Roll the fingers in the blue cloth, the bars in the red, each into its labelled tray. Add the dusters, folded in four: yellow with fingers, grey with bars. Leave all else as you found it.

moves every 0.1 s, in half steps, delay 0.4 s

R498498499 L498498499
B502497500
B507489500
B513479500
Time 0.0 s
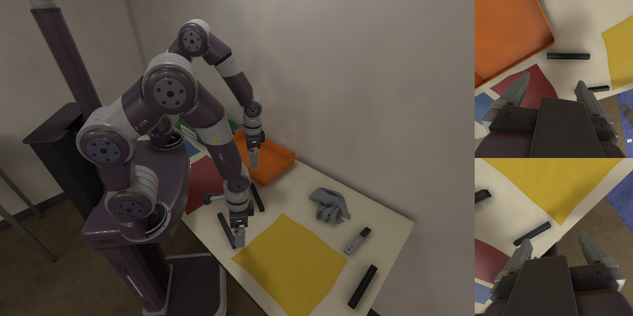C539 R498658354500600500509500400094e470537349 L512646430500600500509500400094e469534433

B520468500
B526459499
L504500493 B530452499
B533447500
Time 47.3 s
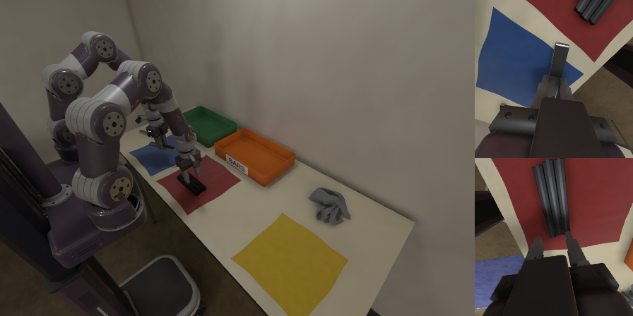C539 R448670427500600500572499569046e435552398 L404663477500600500458500409021e383543455

R510496478 L548510438499532498500
L529506460499520498500
hold
R496498501500500500500
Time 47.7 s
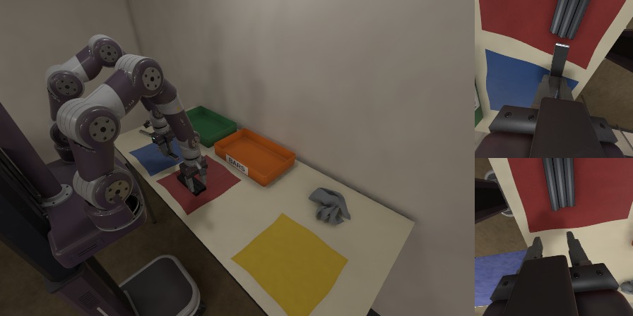C539 R456666411500600501572500569050e440546388 L413666465499600500437500423021e390545449

L498498499
L499498498500500500500
B500501500
B500506500
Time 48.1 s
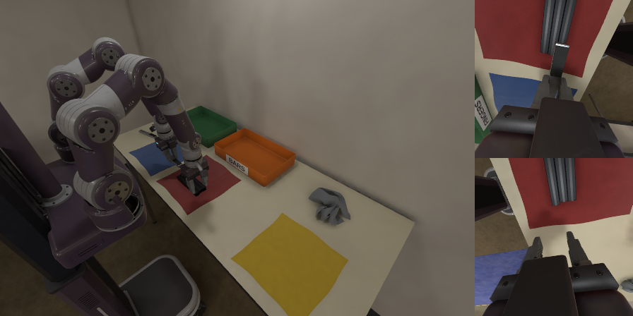C539 R457666410500600500572500569050e441545387 L419668459500600500428500431021e395546444

B500516501
B500528501
B500539501
B500548501
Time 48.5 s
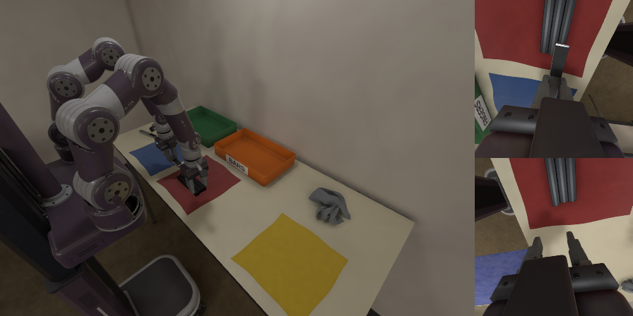C539 R457666410500600500572500569050e440545387 L419668459500600500428500431021e395546445

B500557501
B501563501
B501567501
B500568502
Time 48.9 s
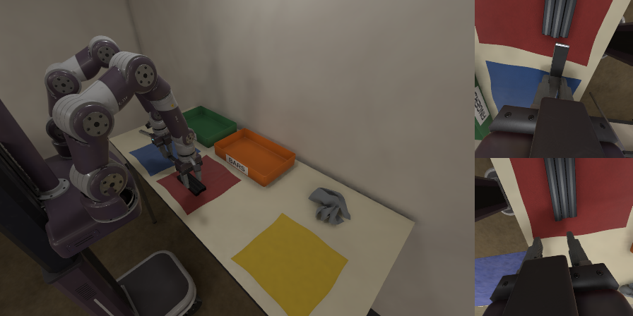C539 R446666422500600500572500569050e429545399 L408668470500600500428500431021e384546456

B500569502
B501566501
B501562501
B500557501
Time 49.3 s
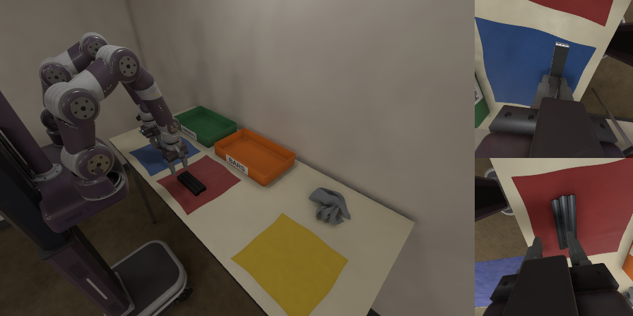C539 R430666439500600500572500570050e416545413 L391668488500600500428500430021e370546471

L501498498 B500547501
B500539501
B500527501
B500515500
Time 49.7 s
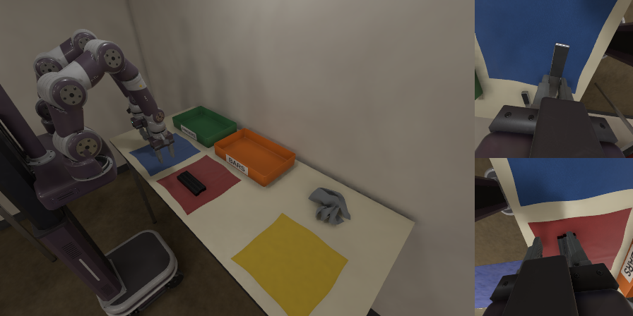C539 R408666462500600500571500570050e393545438 L370668510500600500429500430021e347546495

hold
hold
hold
R498498499
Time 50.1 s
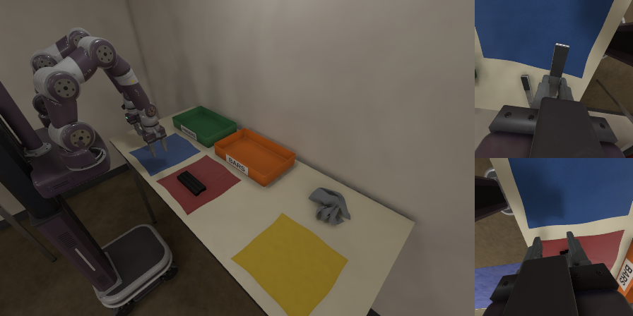C539 R400666471500600500571500570050e385545447 L361668519500600500429500430021e338546504

hold
hold
hold
hold
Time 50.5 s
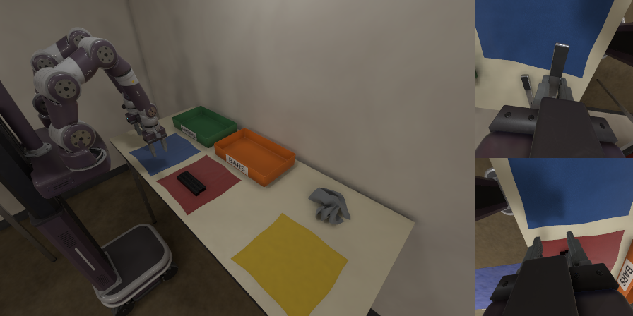C539 R401666470500600500571500570050e384545447 L362668518500600500429500430021e338546504

hold
hold
hold
hold
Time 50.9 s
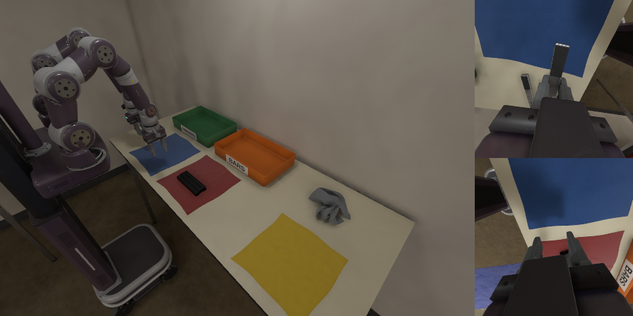C539 R400666471500600500571500570050e384545447 L362668519500600500429500430021e338546504

hold
L523508477
L545516454
L556522447
L553522450
L547522455498502499500
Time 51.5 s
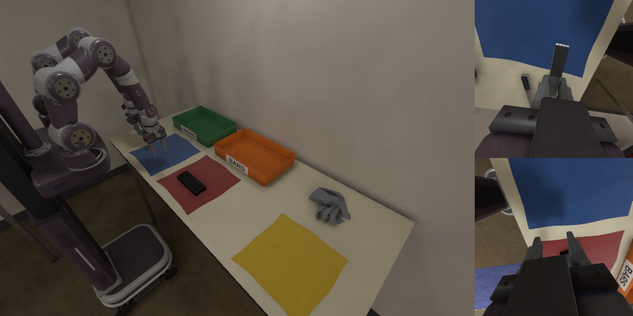C539 R400666470500600500571500570050e384545447 L362668518500600500429500430021e338546504

L541522461
L534522466
L529524470501502498500
L523526477
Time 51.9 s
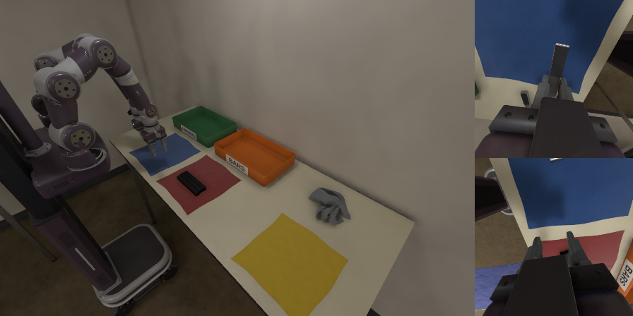C539 R401666470500600500571500570050e384545447 L373673508499600500429500430021e346551499

L517528482
L514532485
L513534489
L509530490
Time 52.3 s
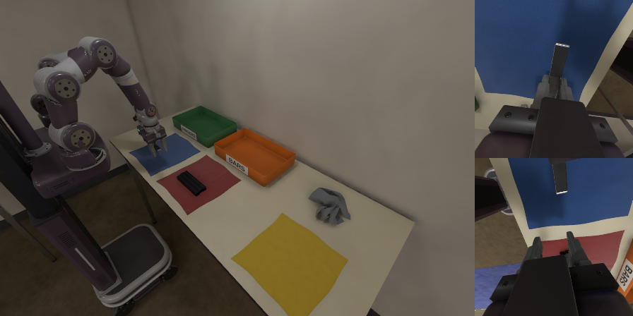C539 R400666470500600500571500570050e384545447 L381678502499600500428500431021e353556494

L505524491
L501516496
L499514498
L498510499
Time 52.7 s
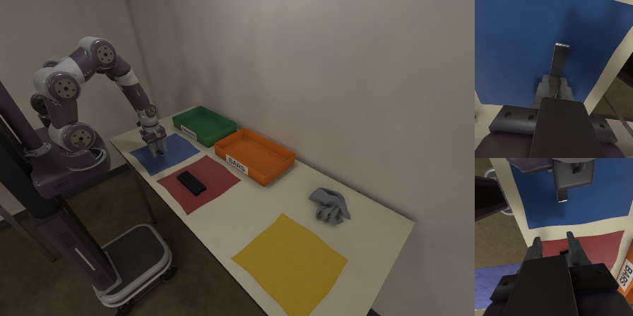C539 R400666470500600500571500570050e384545447 L384686499499600500428500431021e358564492

L500506500
hold
hold
L496498499
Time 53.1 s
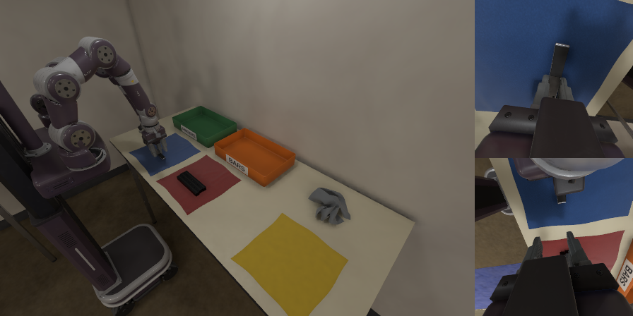C539 R400666470500600500571500570050e384545447 L385689498500600500428500431021e359567492

hold
hold
hold
hold
hold
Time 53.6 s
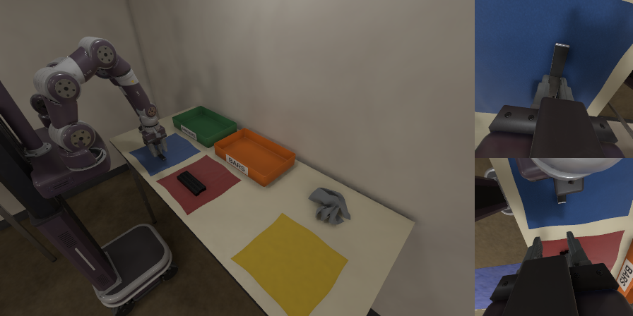C539 R400666470500600500571500570050e384545447 L385690498500600500428500431021e360568492

L498498501
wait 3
L498498499500500500504
hold
L498498499500500500515
L498498499500500500511
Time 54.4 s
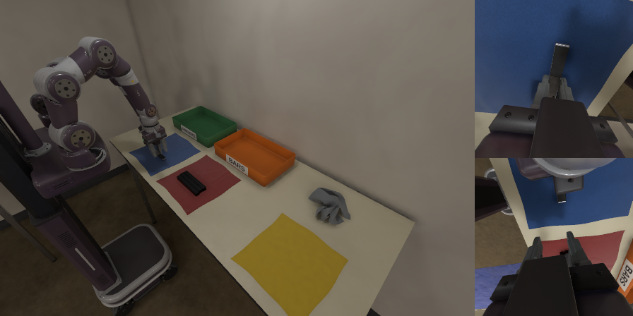C539 R400666470500600500571500570050e384545447 L385690499500600500428500431021e360568493

hold
hold
hold
hold
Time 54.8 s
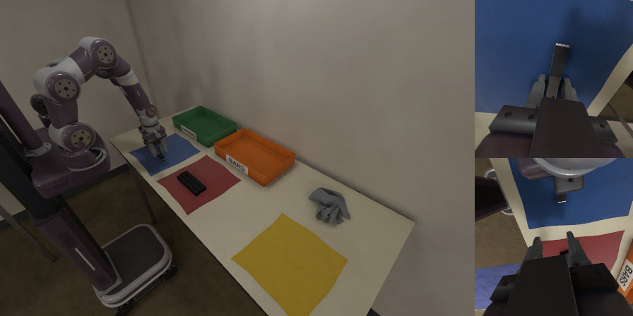C539 R400666470500600500571500570050e384545447 L385690499500600500427500431036e360568493

L499484498
L496468499
L496462501
L495468503500498500505
L490472514500496500500
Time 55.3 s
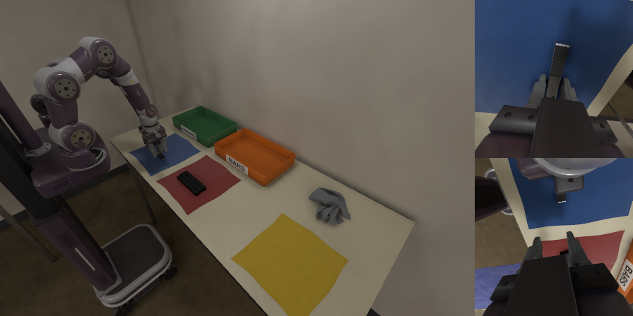C539 R400666470500600500571500570050e384545447 L385689498500600500428500431032e359567493

L480476528500494500500
L469478547500492500500
L458480563500492500500
L450482578500492500500
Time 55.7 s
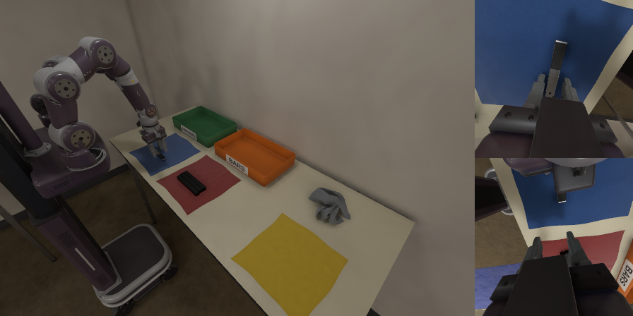C539 R400666470500600500571500570050e385545447 L384682500500600500428500430037e356561493

L444484584500492500503
L446490585502492501500
L450494580501490502500
L454500572501492502500
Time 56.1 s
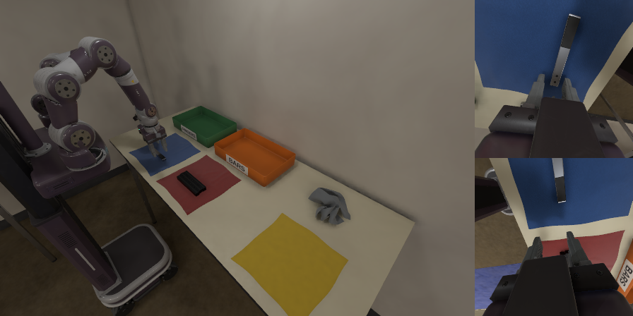C539 R400666470500600500571500570050e385545447 L377679510500600500432500427037e352558499

L456504571502492501500
L456510571502494501500
L456512571502494501503
L461514566502494501500
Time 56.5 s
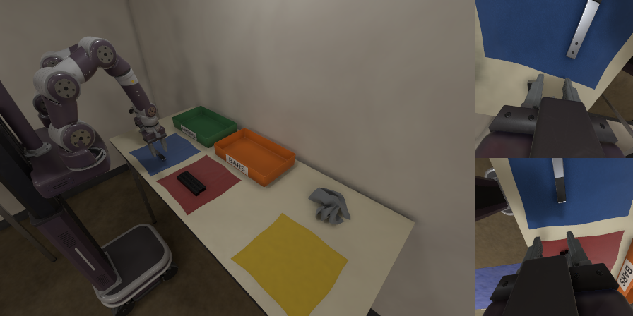C539 R400666470500600500571500570050e385545447 L365677529500600499437499422040e343556513

L466514557502492501500
L474510543502492501500
L482506528502494501500
L490502514
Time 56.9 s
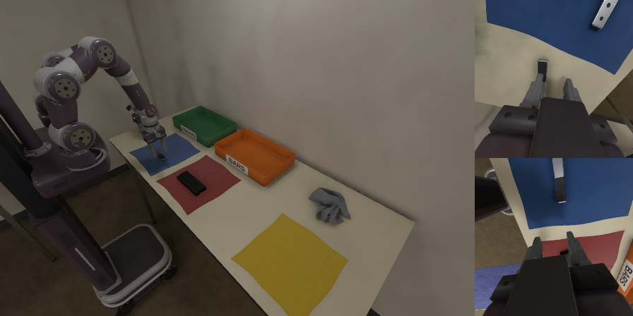C539 R400666471500600500571500570050e385545447 L357680543500600499441499419043e337559523

L495500505
hold
hold
hold
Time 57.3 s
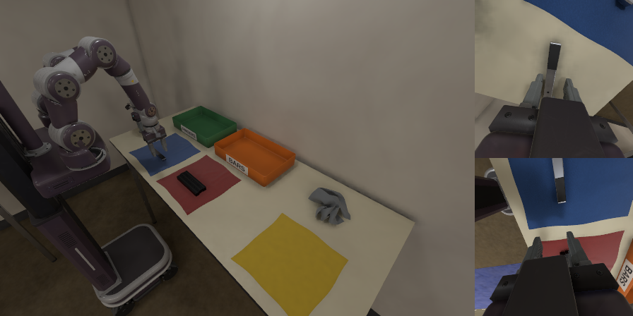C539 R400666471500600500571500570050e384545447 L353682550500600500444500417043e334561527

hold
hold
L501498496
hold
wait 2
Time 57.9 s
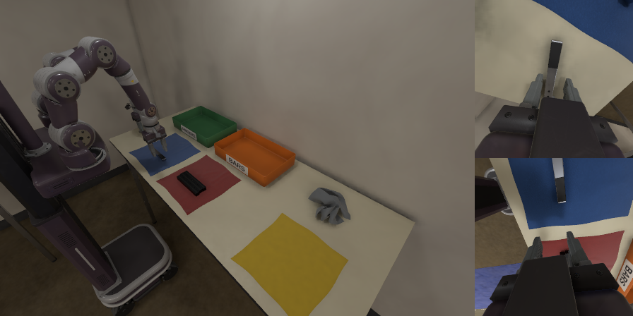C539 R400666471500600500571500570050e384545447 L353682551500600500444500417043e334561527

L501510498500498500500
L501520498500498500503
L501522498
L500518500500498500494
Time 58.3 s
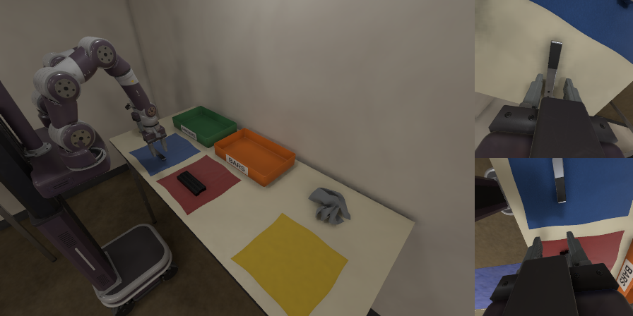C539 R400666471500600500571500570050e384545447 L353682550500600500444500417043e334561527

L500518500
L500516500
L499516498
L499512498
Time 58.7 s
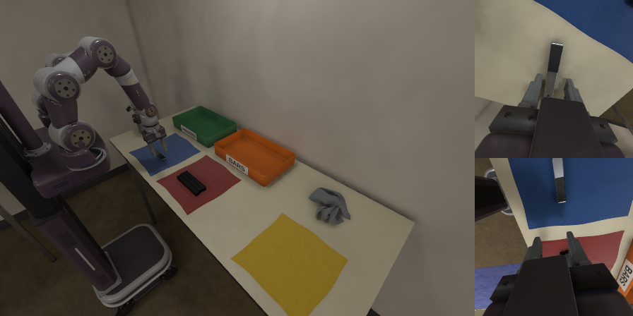C539 R400666471500600500571500570050e384545447 L353686550500600500445500417046e335564528

L499510498
L500506500
L500502500
hold
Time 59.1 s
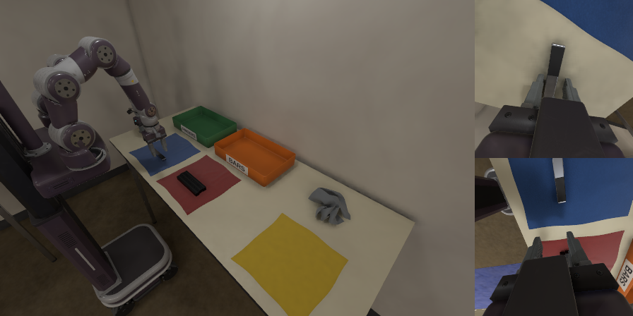C539 R400666471500600500571500570050e384545447 L353690550500600499446499416040e336568530

L499498498500500500490
hold
hold
hold
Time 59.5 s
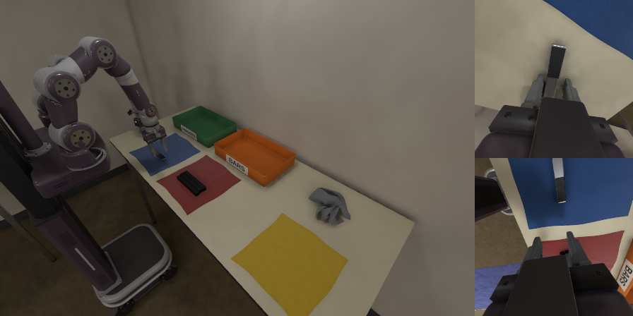C539 R400666471500600500571500570050e384545447 L353691551500600500446500416040e337569530

L501498498502500501491
hold
L499498498500500500497
L498498499
L498498499500500500490
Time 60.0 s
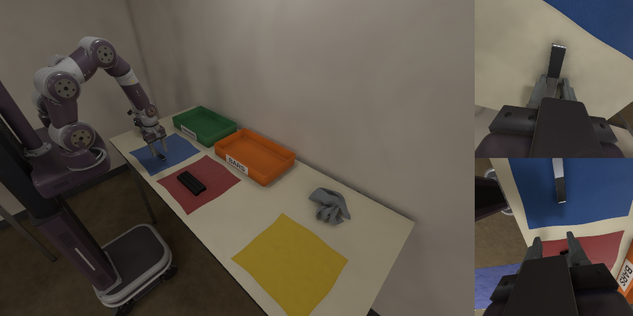C539 R400666471500600500571500570050e384545447 L353691550500600500446499416022e337569530

L500498500501500498490
L501498498501500498490
hold
hold
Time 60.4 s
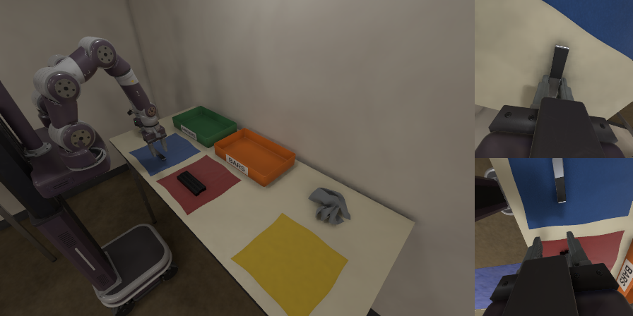C539 R400666471500600500571500570050e384545447 L353691550499600500445500416022e337569530

L499484498
L499470496
L500464494
L502466492
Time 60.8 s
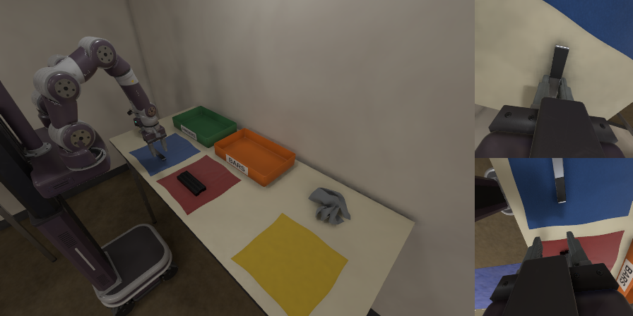C539 R400666471500600500571500570050e384545447 L353691550500600500446500416021e337569530

L509472484499502502500
L517476474499506502500
L531478461500508500500
L541478447500510500500
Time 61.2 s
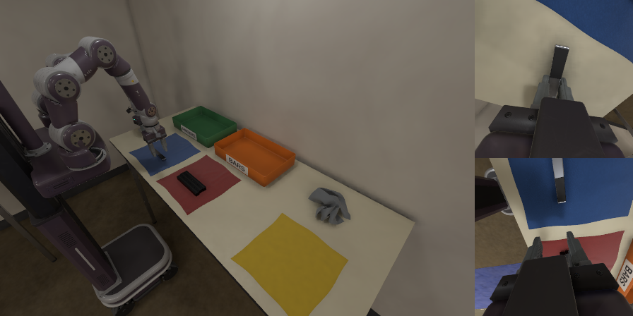C539 R400666471500600500571500570050e384545447 L353686550500600500446500416021e336565528

L546480436500510500500
L550484431498508499500
L552488429498508499500
L551492433498508499500
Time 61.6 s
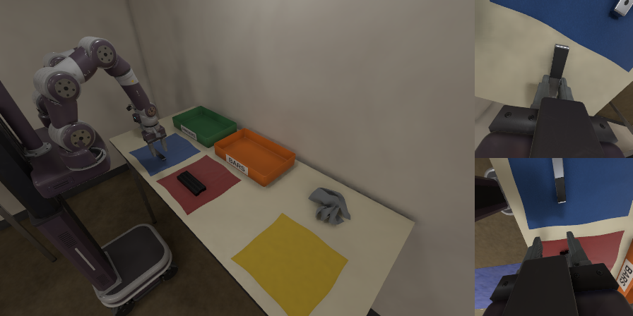C539 R400666471500600500571500570050e384545447 L358681544500600500442500418021e339559521

L553498435499508498500
L550504437499508498500
L553506435498508499500
L555510436500508500500
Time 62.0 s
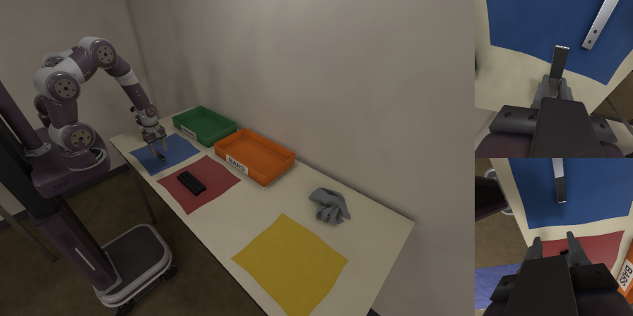C539 R400666470500600500571500570050e384545447 L368678532499600501438500422021e344558514

L552514437500508500500
L547516442499508498500
L535516454499508498500
L524518465499506498500
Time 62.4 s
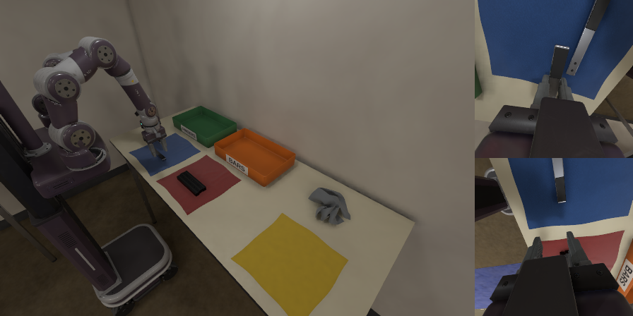C539 R400666470500600500571500570050e384545447 L379679519499600500433500426021e351559505

L513516481
L506516491500502500500
L501516496
L501518496
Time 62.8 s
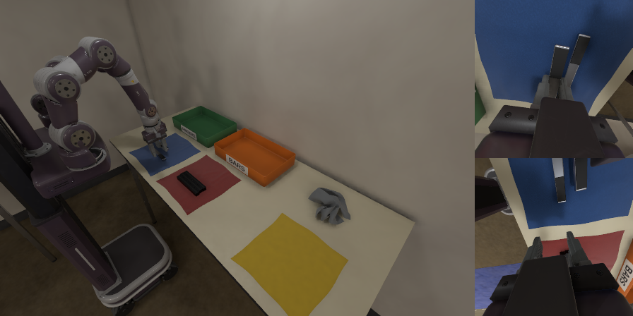C539 R400666470500600500571500570050e384545447 L389682507499600500429500430021e357564497

L501516496
L501514498
L500510500
L498506499
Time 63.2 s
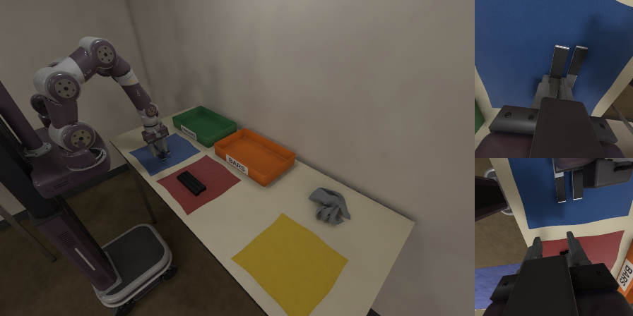C539 R400666470500600500571500570050e384545447 L391686505499600500428500431021e359567496

hold
hold
hold
hold
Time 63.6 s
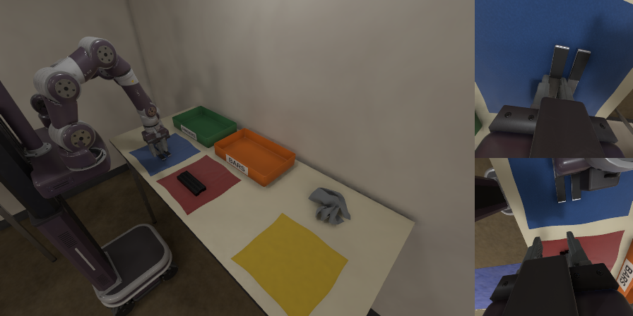C539 R400666470500600500571500570050e384545447 L391690504499600500428500431021e361570496

hold
L498498501
hold
hold
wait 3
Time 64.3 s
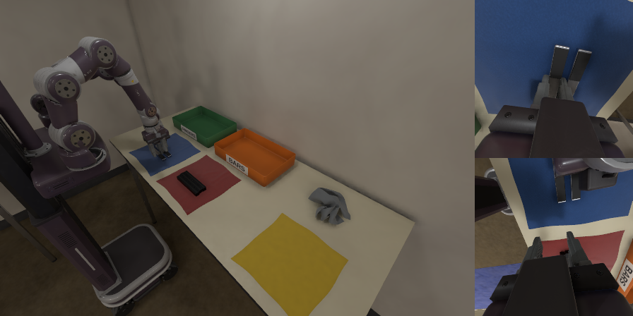C539 R400666470500600500571500570050e384545447 L391690504500600500428500431021e361571496

L498498499500500500514
L498498499500500500504
hold
hold
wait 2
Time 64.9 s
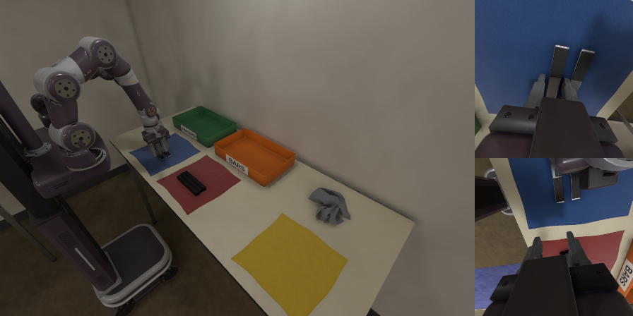C539 R400666470500600500571500570050e384545447 L391690504499600500428500431025e361571496

L498482499
L498466499
L496460499
R496500499500500500497 L492466500500500500503
R490506499500500500507 L477474500
R481516501500500500497 L459480499500500500503
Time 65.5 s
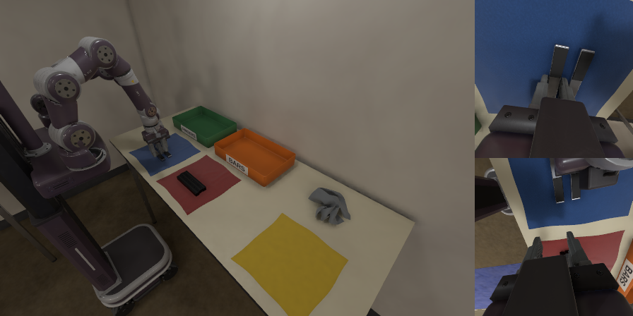C539 R401666470500600500571500570050e384545447 L391688505500600500428500431025e360568496

R469530498500502500500 L434484499
R460540495 L416486498500500500503
R458542495 L412490495
R462538496500500500497 L419494493
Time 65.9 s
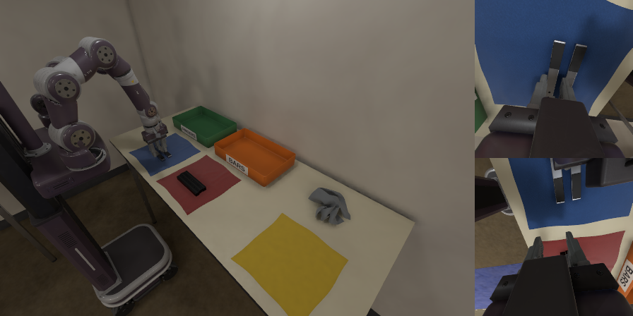C539 R400667470500600500571500570047e384546447 L389682505500600500428500431028e357563495

R471532494 L436500491
R475526493 L449508488
R477524494 L457514484
R479522494 L457520482499500502503
